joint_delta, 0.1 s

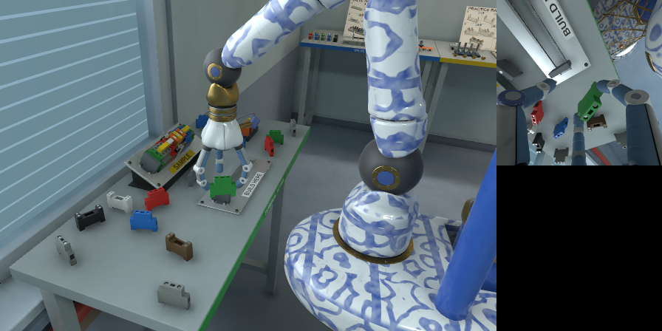R joints 13 7 6 126 -1 47 -120, 397 -45 103, 0 0 -100, -40 92 0, 69, tips 0 -48 147, 35 18 147, -35 19 148. Torso joints 509. Base. Camera 185 648 551, 19 -85 -49, -97 -23 4

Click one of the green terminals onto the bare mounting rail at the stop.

R532520458469503515577485i494499499m506499499 B500500500
